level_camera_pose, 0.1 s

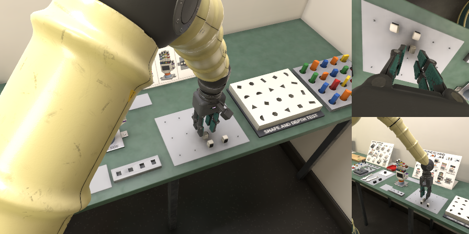R 107 700 522, 0 100 -1, -92 0 -39, 31. Base. Camera 751, 2 78 62, 100 -2 0
R527675380500600499408500461031 B500500500

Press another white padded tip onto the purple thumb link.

R527678381
